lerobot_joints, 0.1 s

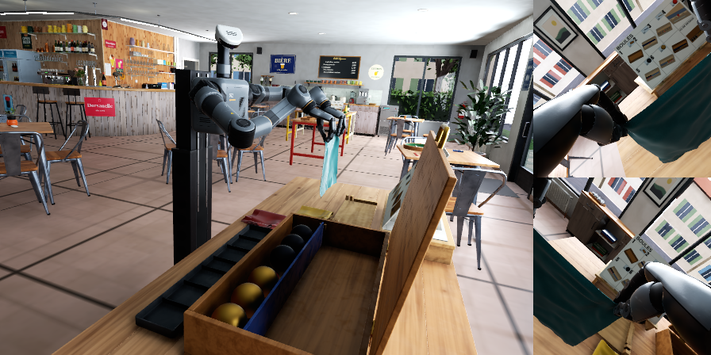R joints 53 38 -50 121 25 -94 66, 567 -16 299, 18 0 -98, 98 11 17, 0, tips 16 40 124, 24 52 125, 6 51 127, -13 48 121. L joints 48 86 -50 132 48 -59 63, 571 209 298, 17 -1 -99, -97 15 -17, 0, tips 13 -44 123, 24 -49 124, 6 -52 126, -13 -48 121. Torso joints 682. Base. Camera 848 -1445 495, -34 90 -26, 93 37 6
{"right_j1.pos": 52.8, "right_j2.pos": 37.6, "right_j3.pos": -50.5, "right_j4.pos": 121.1, "right_j5.pos": 24.8, "right_j6.pos": -94.1, "right_j7.pos": 66.0, "right_grip.pos": 0, "right_thumb_x.pos": 15.8, "right_thumb_y.pos": 39.8, "right_thumb_z.pos": 124.1, "right_index_x.pos": 23.9, "right_index_y.pos": 51.9, "right_index_z.pos": 125.4, "right_middle_x.pos": 5.6, "right_middle_y.pos": 51.3, "right_middle_z.pos": 126.6, "right_ring_x.pos": -12.6, "right_ring_y.pos": 48.0, "right_ring_z.pos": 121.2, "left_j1.pos": 47.8, "left_j2.pos": 86.0, "left_j3.pos": -49.5, "left_j4.pos": 132.3, "left_j5.pos": 47.8, "left_j6.pos": -58.6, "left_j7.pos": 62.8, "left_grip.pos": 0, "left_thumb_x.pos": 13.1, "left_thumb_y.pos": -44.1, "left_thumb_z.pos": 122.5, "left_index_x.pos": 23.6, "left_index_y.pos": -49.1, "left_index_z.pos": 124.5, "left_middle_x.pos": 5.6, "left_middle_y.pos": -51.8, "left_middle_z.pos": 126.4, "left_ring_x.pos": -12.6, "left_ring_y.pos": -47.8, "left_ring_z.pos": 121.3, "t1.pos": 681.5, "forward.pos": 0.0, "left.pos": 0.0, "turn_left.pos": 0.0}

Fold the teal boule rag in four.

{"right_j1.pos": 52.9, "right_j2.pos": 37.2, "right_j3.pos": -50.7, "right_j4.pos": 119.7, "right_j5.pos": 24.9, "right_j6.pos": -93.4, "right_j7.pos": 65.7, "right_grip.pos": 0, "right_thumb_x.pos": 22.9, "right_thumb_y.pos": 78.5, "right_thumb_z.pos": 102.5, "right_index_x.pos": 21.9, "right_index_y.pos": 29.7, "right_index_z.pos": 114.2, "right_middle_x.pos": 5.6, "right_middle_y.pos": 36.1, "right_middle_z.pos": 118.2, "right_ring_x.pos": -13.0, "right_ring_y.pos": 47.9, "right_ring_z.pos": 121.2, "left_j1.pos": 47.8, "left_j2.pos": 84.7, "left_j3.pos": -50.1, "left_j4.pos": 131.2, "left_j5.pos": 46.9, "left_j6.pos": -58.7, "left_j7.pos": 62.6, "left_grip.pos": 0, "left_thumb_x.pos": 22.0, "left_thumb_y.pos": -78.2, "left_thumb_z.pos": 103.3, "left_index_x.pos": 21.8, "left_index_y.pos": -26.4, "left_index_z.pos": 111.9, "left_middle_x.pos": 5.6, "left_middle_y.pos": -37.1, "left_middle_z.pos": 118.1, "left_ring_x.pos": -13.1, "left_ring_y.pos": -48.2, "left_ring_z.pos": 120.9, "t1.pos": 681.5, "forward.pos": 0.1, "left.pos": 0.0, "turn_left.pos": 0.0}
